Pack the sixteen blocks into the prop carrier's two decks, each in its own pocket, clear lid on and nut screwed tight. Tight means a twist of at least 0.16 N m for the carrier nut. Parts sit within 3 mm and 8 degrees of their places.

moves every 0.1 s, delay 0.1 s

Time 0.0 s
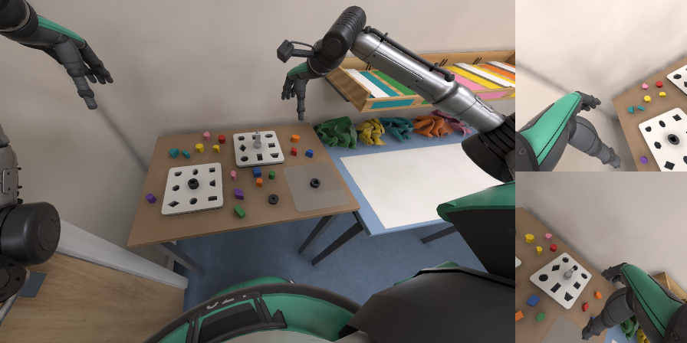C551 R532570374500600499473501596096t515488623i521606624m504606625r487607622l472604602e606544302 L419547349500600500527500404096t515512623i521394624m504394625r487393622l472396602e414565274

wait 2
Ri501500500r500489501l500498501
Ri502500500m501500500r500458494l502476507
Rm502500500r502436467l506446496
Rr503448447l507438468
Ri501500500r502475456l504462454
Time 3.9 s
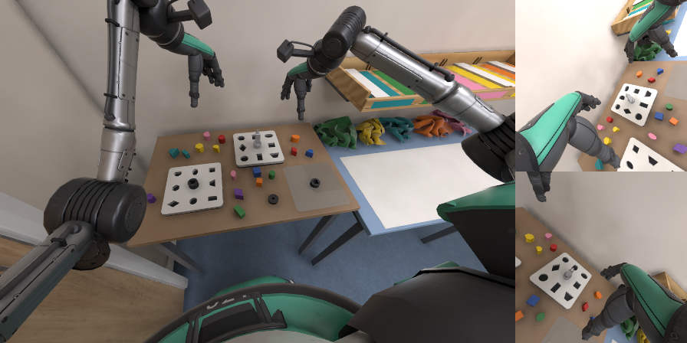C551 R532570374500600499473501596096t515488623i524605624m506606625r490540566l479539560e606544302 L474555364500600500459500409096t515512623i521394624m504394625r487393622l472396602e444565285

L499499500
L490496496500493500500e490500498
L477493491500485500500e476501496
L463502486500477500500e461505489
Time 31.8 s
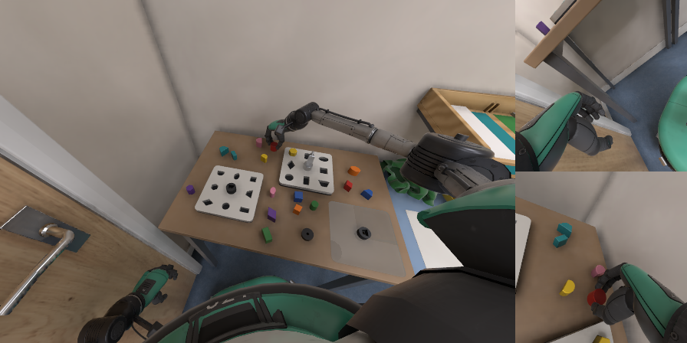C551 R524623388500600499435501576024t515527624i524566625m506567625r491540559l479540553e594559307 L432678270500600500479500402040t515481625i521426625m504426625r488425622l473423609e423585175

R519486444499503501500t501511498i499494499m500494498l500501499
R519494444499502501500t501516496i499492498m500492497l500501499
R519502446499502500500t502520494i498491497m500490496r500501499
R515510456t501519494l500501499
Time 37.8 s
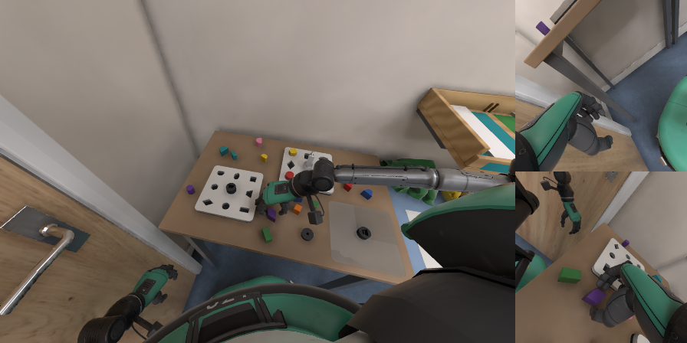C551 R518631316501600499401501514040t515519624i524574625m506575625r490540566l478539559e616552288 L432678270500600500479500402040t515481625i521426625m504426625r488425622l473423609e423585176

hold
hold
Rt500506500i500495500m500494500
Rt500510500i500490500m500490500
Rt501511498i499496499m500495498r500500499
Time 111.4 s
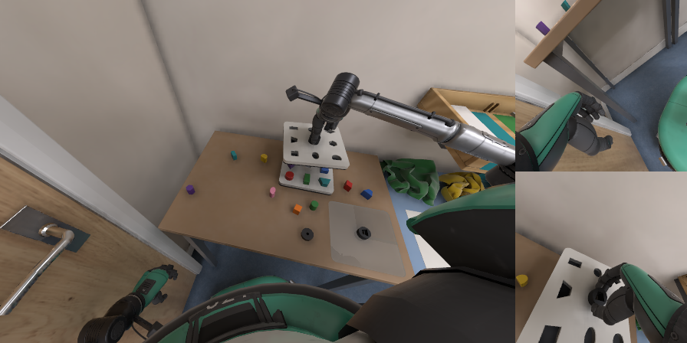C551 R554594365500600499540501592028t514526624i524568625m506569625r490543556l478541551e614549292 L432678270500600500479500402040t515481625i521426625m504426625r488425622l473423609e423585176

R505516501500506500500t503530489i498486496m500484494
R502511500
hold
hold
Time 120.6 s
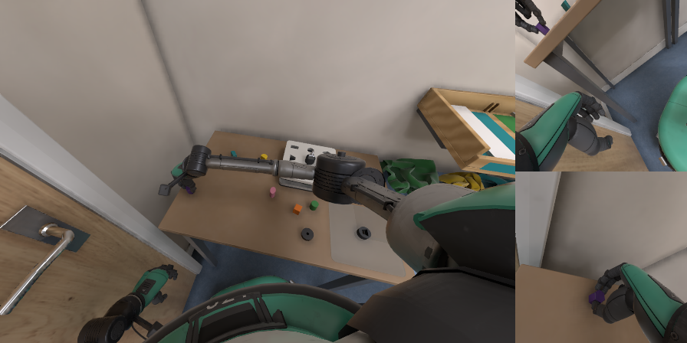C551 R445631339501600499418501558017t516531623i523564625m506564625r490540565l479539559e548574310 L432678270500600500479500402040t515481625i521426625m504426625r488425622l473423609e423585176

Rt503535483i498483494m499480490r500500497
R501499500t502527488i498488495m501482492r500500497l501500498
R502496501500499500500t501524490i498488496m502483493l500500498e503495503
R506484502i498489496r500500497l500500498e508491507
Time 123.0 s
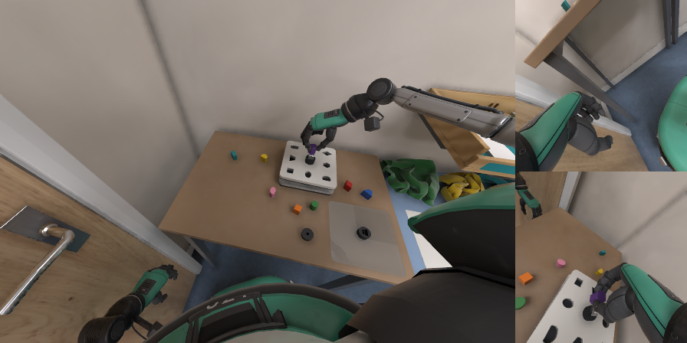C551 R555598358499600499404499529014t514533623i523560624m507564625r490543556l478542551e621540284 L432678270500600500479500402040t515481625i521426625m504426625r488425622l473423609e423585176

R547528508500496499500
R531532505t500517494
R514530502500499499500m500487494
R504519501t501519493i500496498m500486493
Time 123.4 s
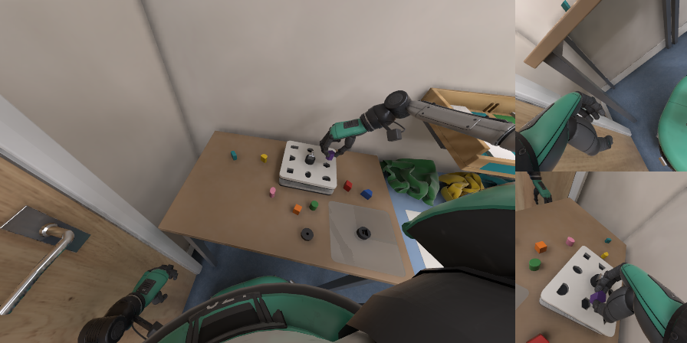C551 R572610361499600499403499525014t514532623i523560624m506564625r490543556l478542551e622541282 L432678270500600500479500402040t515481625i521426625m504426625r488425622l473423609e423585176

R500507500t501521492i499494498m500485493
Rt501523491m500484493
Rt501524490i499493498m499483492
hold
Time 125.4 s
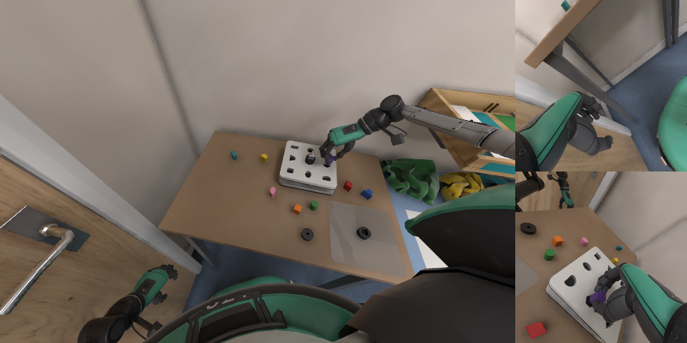C551 R573614361497600500400497504014t514533623i523560624m506564625r490543556l478542551e619544286 L432678270500600500479500402040t515481625i521426625m504426625r488425622l473423609e423585176

R500506500500498500500
R500507500
R501507500
R500507500
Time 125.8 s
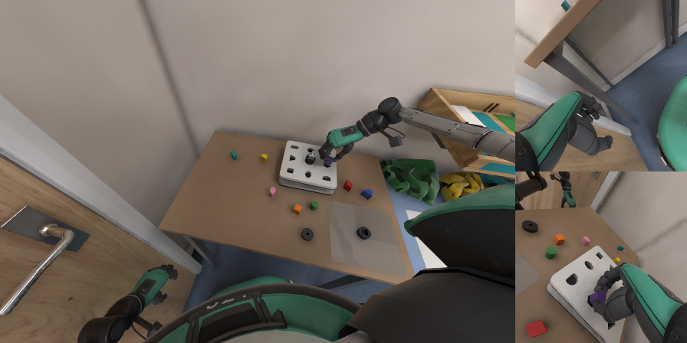C551 R573616361497600500400497502014t514533623i523560624m506564625r490543556l478542551e619545286 L432678270500600500479500402040t515481625i521426625m504426625r488425622l473423609e423585176

R500507500
R500507500
R500506500
R500504500
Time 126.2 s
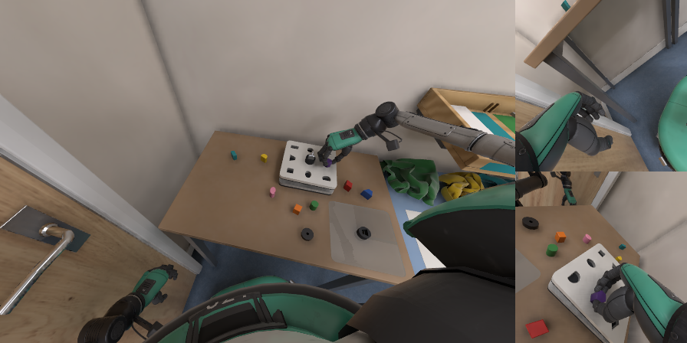C551 R573619361497600500400497502014t514533623i523560624m506564625r490543556l478542551e618547287 L432678270500600500479500402040t515481625i521426625m504426625r488425622l473423609e423585176

R500502500
hold
hold
Rt501514495i499497499m499488495
R500500500500501501500t500505499i500499500m500496499
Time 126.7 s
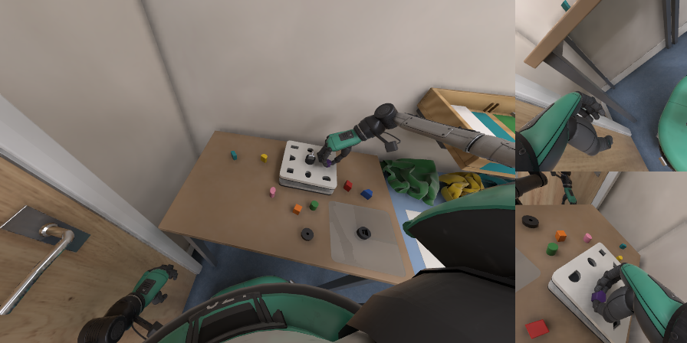C551 R573620361497600500400497502014t514533623i523560624m506564625r490543556l478542551e618547287 L432678270500600500479500402040t515481625i521426625m504426625r488425622l473423609e423585176

Rt500499500i500501500m500501500
R500499500500499500500t500499500i500501500
R500499500t500499500i500502500m500502500
R500497500t500498500i500503500m500502500
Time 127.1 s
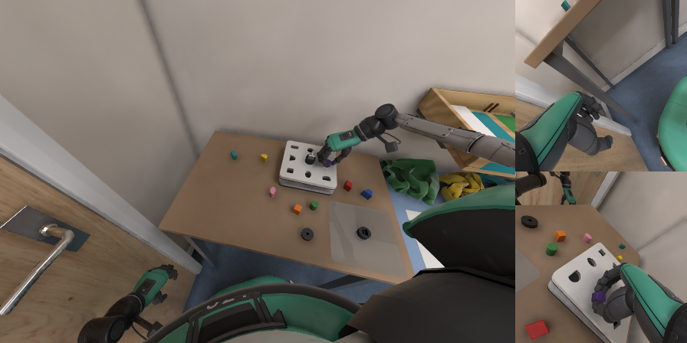C551 R573620361496600500400496502018t515530624i524561624m506566625r490543556l478542551e618547287 L432678270500600500479500402040t515481625i521426625m504426625r488425622l473423609e423585176

R499486499t500496500i500505500m500504500
R495473498500501500500i500503500
R482470492500503500500t500496500i500503501m500501500r500500503l500499503
R467474485500505499500i500503501r500499504
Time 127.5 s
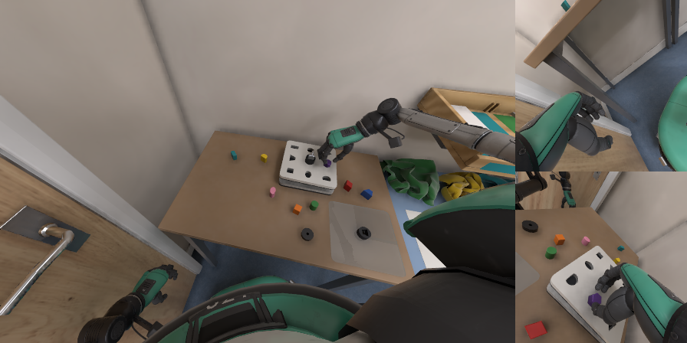C551 R572614360496600500400496502025t514527624i523565624m506570625r490543556l478542551e619545286 L432678270500600500479500402040t515481625i521426625m504426625r488425622l473423609e423585175

R456484479500506499500r500496505l501498506
R451493477500507500500i500502500r500498505
R450502476499507500500t501499501r499500504l500500503
R450506477499507500500i500501500r500501503l500500502
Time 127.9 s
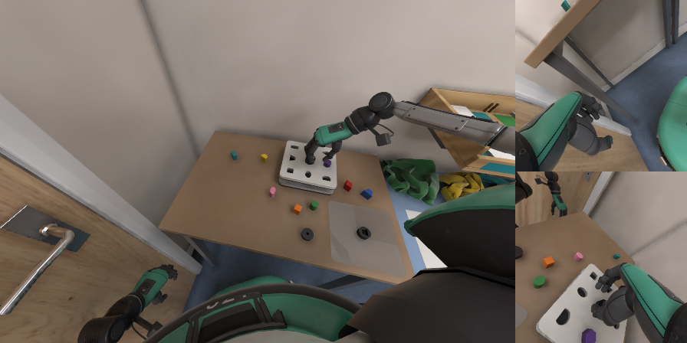C551 R555607352498600501401498511028t514525624i524568625m506569625r490540562l479539557e622541283 L432678270500600500479500402040t515481625i521426625m504426625r488425622l473423609e423585176

R450511477499507500500r500500502l500500502
R451515477499507500500r500500502e492511511
R454519478500507500500e489515513
R459522480500506499500r500500501e487517514
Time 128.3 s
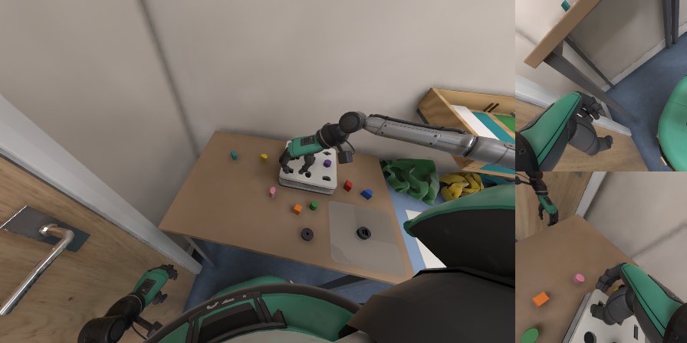C551 R533612342500600499402500521030t515524625i524569625m506569625r490541565l478539559e619545286 L432678270500600500479500402040t515481625i521426625m504426625r488425622l473423609e423585176

R472525485499504500500
R485523493500502500500
R495516497500501500500
hold
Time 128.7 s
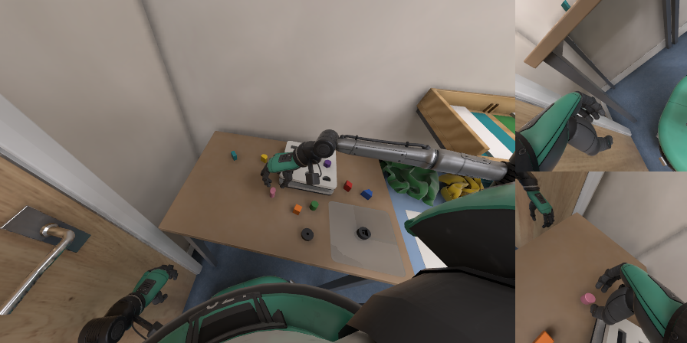C551 R521622336501600499404501528030t515524625i524569625m506569625r490541566l478539559e614552291 L432678270500600500479500402040t515481625i521426625m504426625r488425622l473423609e423585176

hold
hold
hold
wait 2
R499505501500499500500t500497500i500503500m500503500
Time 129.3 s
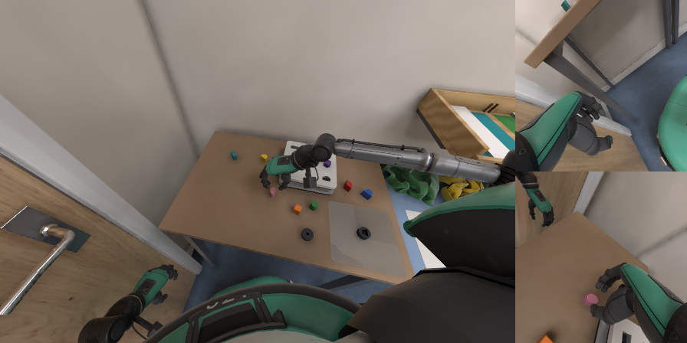C551 R520623336500600499404501528030t515524625i524569625m506569625r490541566l478539559e614553291 L432678270500600500479500402040t515481625i521426625m504426625r488425622l473423609e423585176

R498510501500498500500
R499514500
R500515500
R500512500
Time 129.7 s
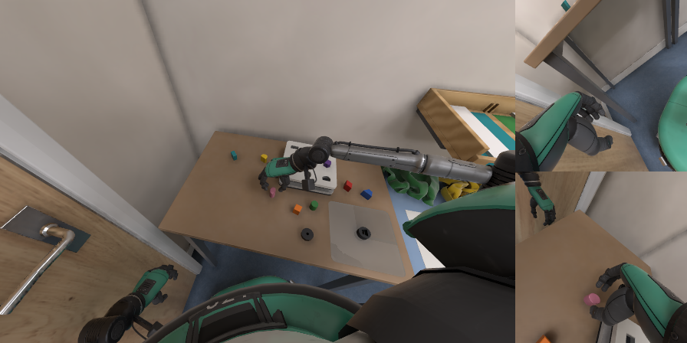C551 R520627336500600499403501526035t515521625i524572625m506572625r490541566l478539559e613554291 L432678270500600500479500402040t515481625i521426625m504426625r488425622l473423609e423585176

R500508500
R500504500
hold
hold
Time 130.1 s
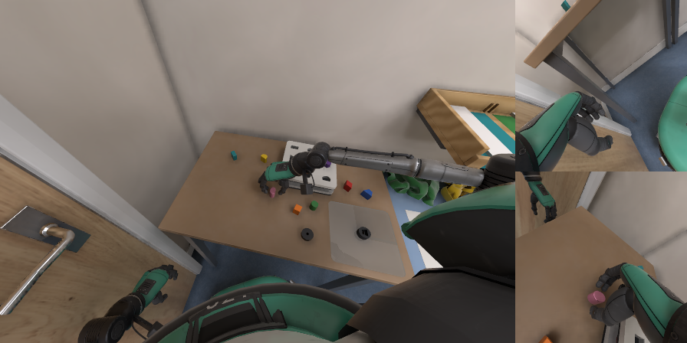C551 R520631336500600499403501526035t515521625i524572625m506572625r490541566l478539559e612556292 L432678270500600500479500402040t515481625i521426625m504426625r488425622l473423609e423585176

R500500500t500505500i500498500m500497500
R500500500500501500500t500510500i500492500m500491500
Ri500489500m500488500
R500500500500499500500i500493500m500494500
Rt500505500i500495500m500496500
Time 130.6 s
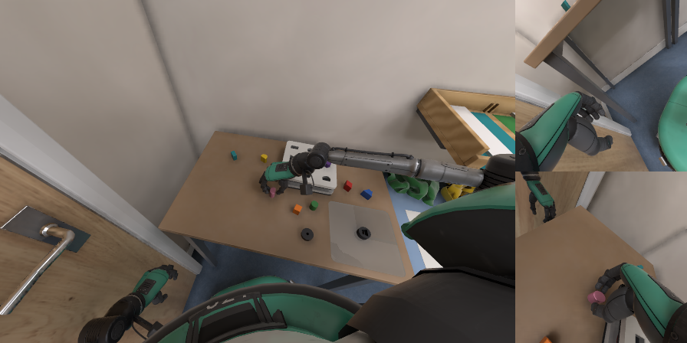C551 R520631336500600499404501527021t515529625i524565625m506564626r490541566l478539559e612556292 L432678270500600500479500402040t515481625i521426625m504426625r488425622l473423609e423585176

Rt501509497i500497499m500496498
Rt502524490i498490496m499488494r500500497l501500498
Rt504535483i497484493m499482491
R500499500t503531486i498486494m499484492r500500497l501500497
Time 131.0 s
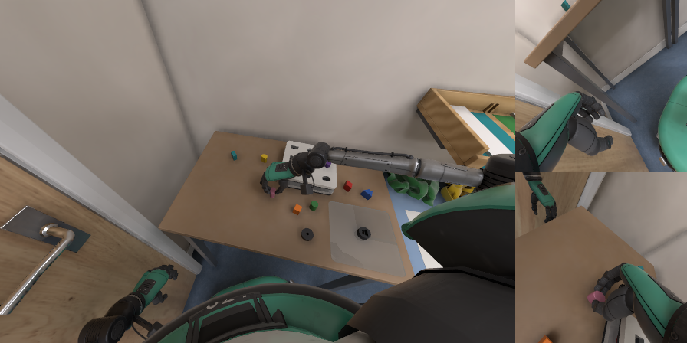C551 R520631336500600499403501526013t516533624i524561625m506562625r490541565l479539559e612556292 L432678270500600500479500402040t515481625i521426625m504426625r488425622l473423609e423585176

R501495500t503533484i498483493m499482491r500500497
R502482501l500500498
R506469503t503531485i497485494m499483491r500500497l500500498
R518461508t502528487i497486494m500485492r500500497l500500498
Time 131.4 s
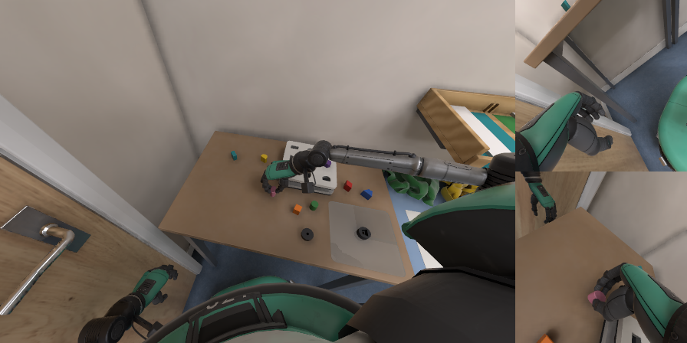C551 R520628337500600499403501526011t516534623i524561625m505561625r490540562l479539556e613555291 L432678270500600500479500402040t515481625i521426625m504426625r488425622l473423609e423585176

R532460513t502526489i497487495m501486493l500501498
R543467517t502524490m501487494r500501497l500501498
R548477519t501524490i498488496m501487494l500501498
R550489520l500501498
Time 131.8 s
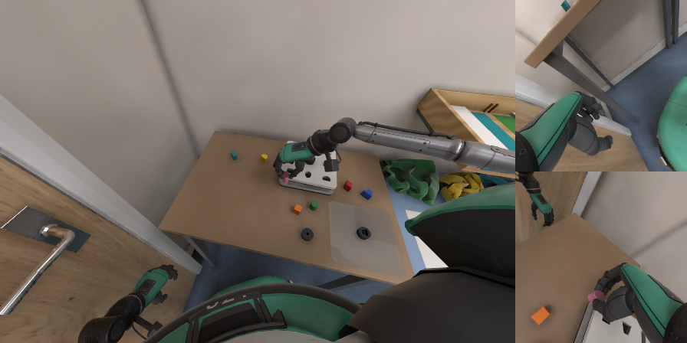C551 R533612342500600499403500526012t516534624i523561625m505561625r490541559l479540553e619545286 L432678270500600500479500402040t515481625i521426625m504426625r488425622l473423609e423585176

R546498518t501523491r499501499
R532508512
R517514507t501522491i498489496m500487494l500501499
R506512503t501522491m500488494r500501499
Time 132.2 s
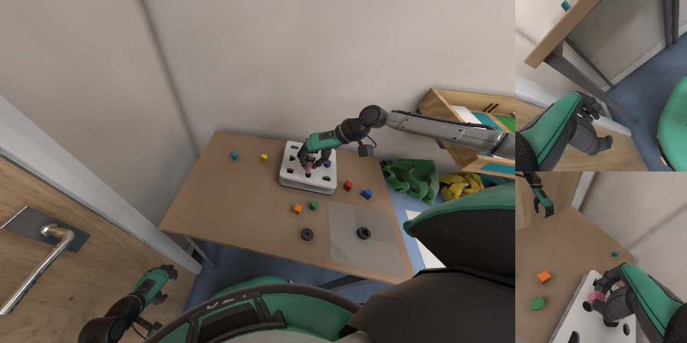C551 R551611349500600499403500525012t516534624i523561625m506562625r490542557l478541551e622540281 L432678270500600500479500402040t515481625i521426625m504426625r488425622l473423609e423585176

R501505501t500521492
Rt501523491m499487494r500501499
Rt501524490i498488496
hold
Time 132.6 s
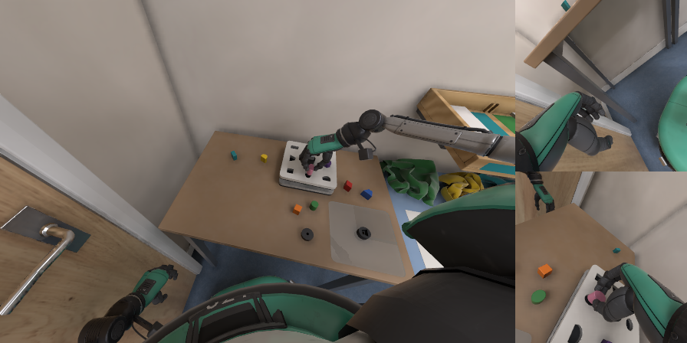C551 R552614349500600498403500526012t515533624i523561625m507562625r490543556l478542551e622541281 L432678270500600500479500402040t515481625i521426625m504426625r488425622l473423609e423585176

Rt502525489m499486493
hold
Rt502525490
Rm499486494
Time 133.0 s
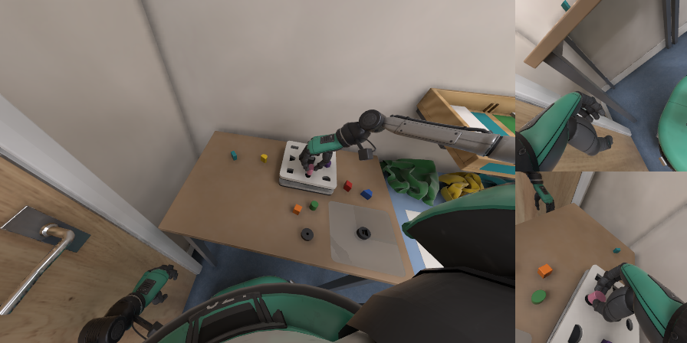C551 R552614349500600498403500526012t515534623i523561625m507562625r490543556l478542551e622541281 L432678270500600500479500402040t515481625i521426625m504426625r488425622l473423609e423585176

hold
hold
R500502500501498502500
R500505501501497503500t501524491i498489496
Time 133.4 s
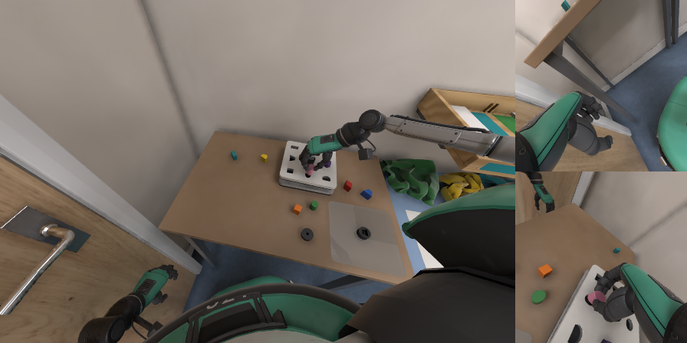C551 R552614349500600499403500525012t515534624i523561625m507562625r490543556l478542551e622541281 L432678270500600500479500402040t515481625i521426625m504426625r488425622l473423609e423585176

R501507501501498502500
R501507500
R500507499t502523491i499490496m499487494
R499507500t502522491
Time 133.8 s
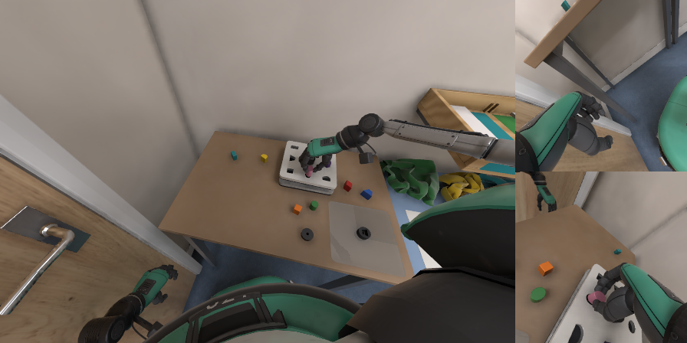C551 R552617350497600500403497523012t515533624i523561625m506562625r490543556l478542551e622541281 L432678270500600500479500402040t515481625i521426625m504426625r488425622l473423609e423585176

R500507500t501521492m499488495
R500507500t502522491m499487494
R500505500t502525490i498489496m499486494
hold
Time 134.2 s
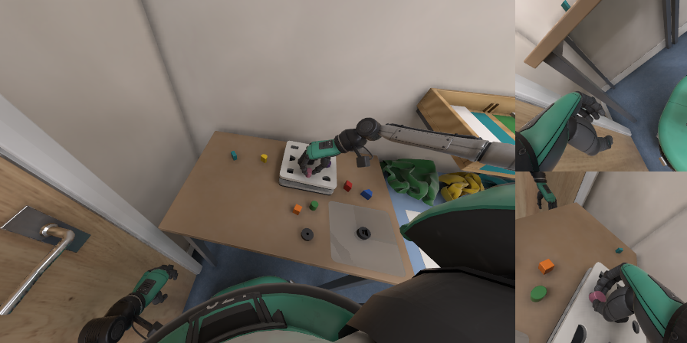C551 R552620350497600500403497523012t515533624i524560624m506562625r490543556l478542551e622543282 L432678270500600500479500402040t515481625i521426625m504426625r488425622l473423609e423585176

Rt502526489i498488496m500485493
hold
hold
Rt501513496i499494498m500492497
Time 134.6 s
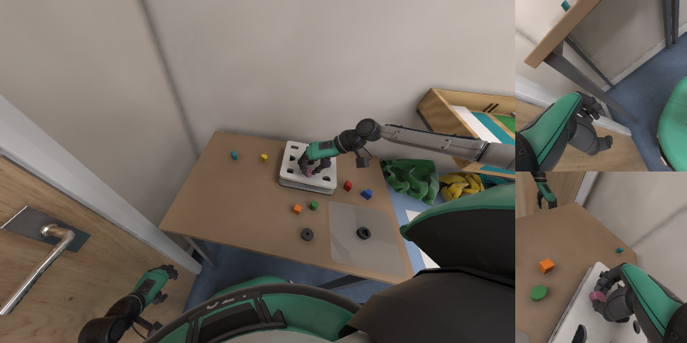C551 R552620350497600500403497523012t515534624i524560625m506562625r490543556l478542551e621543282 L432678270500600500479500402040t515481625i521426625m504426625r488425622l473423609e423585176

R500500500500501500500t500501500i499500500m499500500
Rt500499500i500501500m499501500
R500500499500499500500t500499500i500502500m499502500
Rt500499500i500502500m500502500
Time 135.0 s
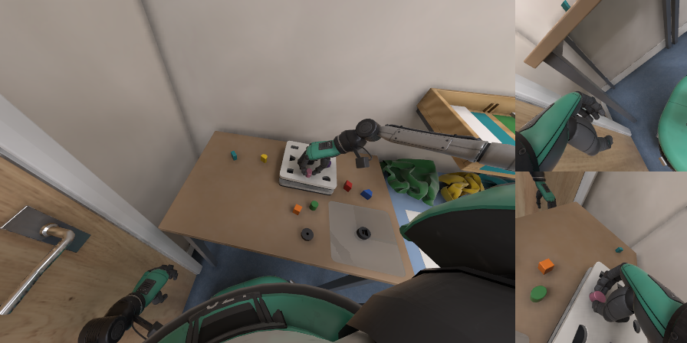C551 R552620350497600500403497523016t515531624i524562625m505563625r490543556l478542551e622543282 L432678270500600500479500402040t515481625i521426625m504426625r488425622l473423609e423585176

R500498500t500498500i500503500m500502500
R500488499500499500500t500490500i500509500m500508500r500499504l500498503
R501478494500496500500t500489500i500510500m501509500l500499503
R503480476499487499500r500498507l501497504
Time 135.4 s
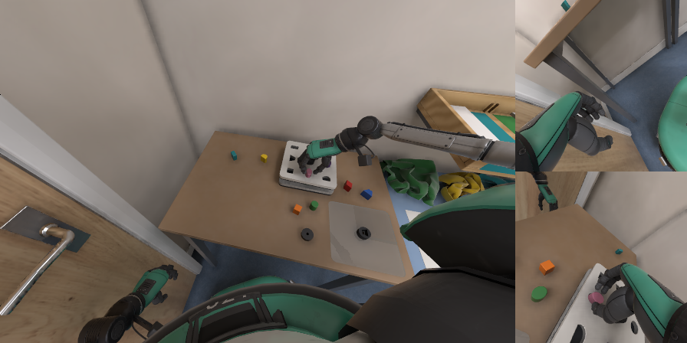C551 R552617349497600500402497521027t515526624i524568625m505569625r490542558l478541552e622542281 L432678270500600500479500402040t515481625i521426625m504426625r488425622l473423609e423585176

R505490458499478498500l501499505
R507504448500473498500i500502500r500500504l500500503
R507516448500473499500m500501500r500500502l500500503
R505524463499480499500r500500502l501499502
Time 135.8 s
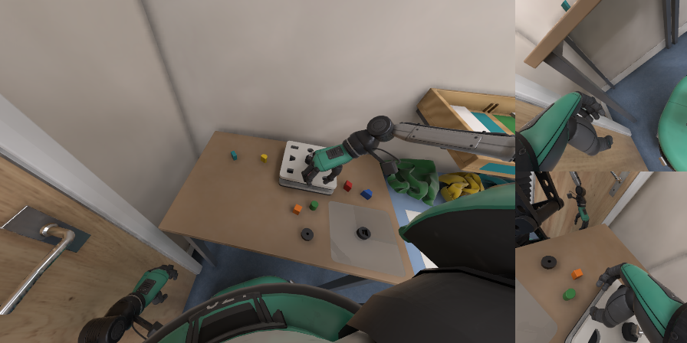C551 R555615331499600500401499489039t514520624i524574625m506574625r490541564l478540557e625536276 L432678270500600500479500402040t515481625i521426625m504426625r488425622l473423609e423585176

R503526480499489499500l501499502
R501518492r500500502
Rl500500501
R500501499
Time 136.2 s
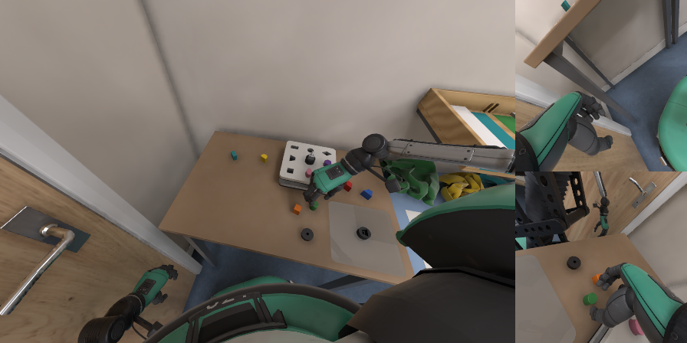C551 R556623323500600499403500475040t515520624i524574625m506574625r490541566l479539559e625536276 L432678270500600500479500402040t515481625i521426625m504426625r488425622l473423609e423585176

hold
hold
Rr500499500
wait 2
R499504500
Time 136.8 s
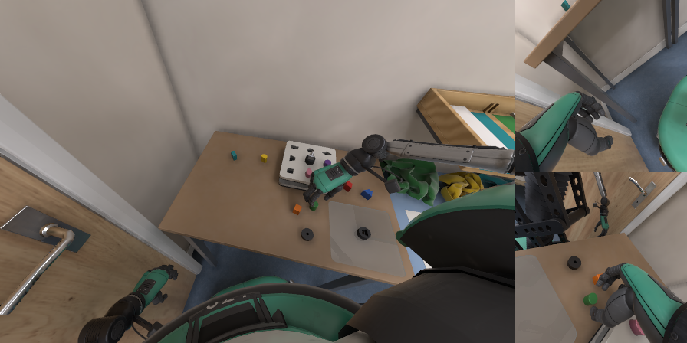C551 R556623323500600499403500475040t515520624i524574625m506575625r490540566l479539560e625536276 L432678270500600500479500402040t515481625i521426625m504426625r488425622l473423609e423585176

R498510500
R498514500
R499515501
R500512501
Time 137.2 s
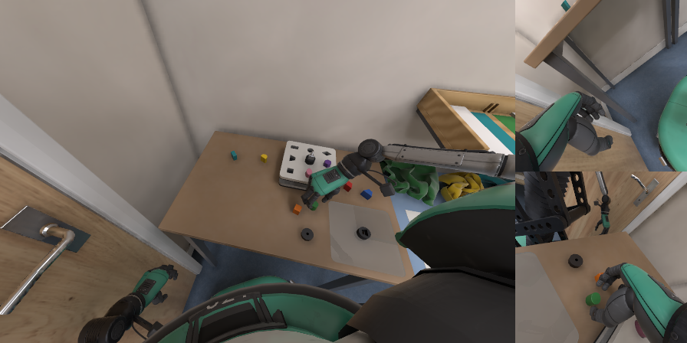C551 R555628323500600499403500475040t515520624i524574625m506575625r490540566l479539560e624538277 L432678270500600500479500402040t515481625i521426625m504426625r488425622l473423609e423585176

R500508500
hold
R500501500
hold
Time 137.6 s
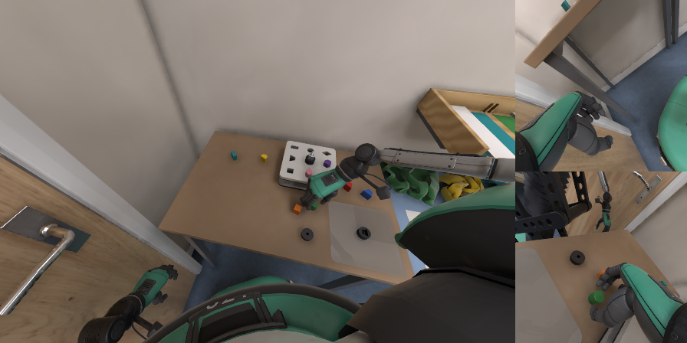C551 R555631323500600499403500475040t515520624i524574625m506575625r490540566l479539560e624541278 L432678270500600500479500402040t515481625i521426625m504426625r488425622l473423609e423585176

hold
Rt500505500i500496500m500494500
Rt500511500i500490500m500488500
Rt500511500i500489500m500488500
Rt500504500i500494500m500494499
Ri500496500
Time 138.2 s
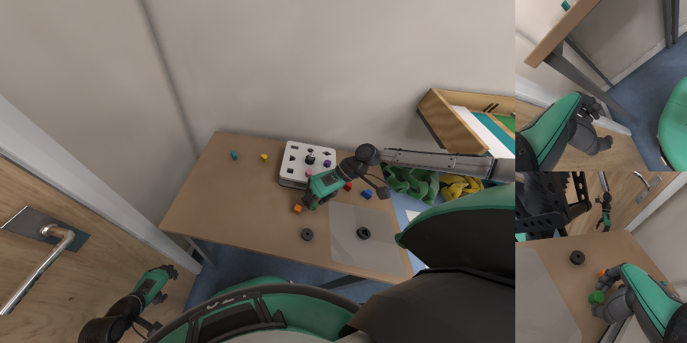C551 R555631323500600499403500475022t515528624i524566625m506565626r490540566l479539560e624541278 L432678270500600500479500402040t515481625i521426625m504426625r488425622l473423609e423585176

Rt501508498i499498499m500495498r500500499
Rt503526491i498490497m499487495r500500497l500501498
Rt505539481i497483493m499481491l501500497
R500499500t505538481i498482493m499480490r500500497l501501497
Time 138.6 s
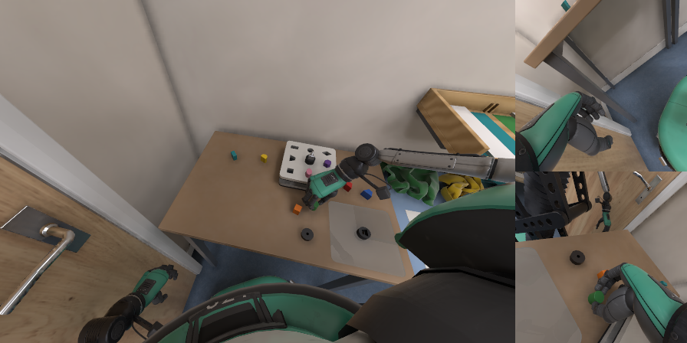C551 R555631323500600499403500475017t515530624i523563625m506563625r490540565l478539559e624541278 L432678270500600500479500402040t515481625i521426625m504426625r488425622l473423609e423585176

R500496501t503529487i498485494m500483492r500500497l501501497
R501481504t502524490i498487495m499485493r500500497
R501466510500502500500t501522492i497489496m499486494r500500497l500500498
R502457523500506500500t500519493i498491497m499488495r500500497l500500498
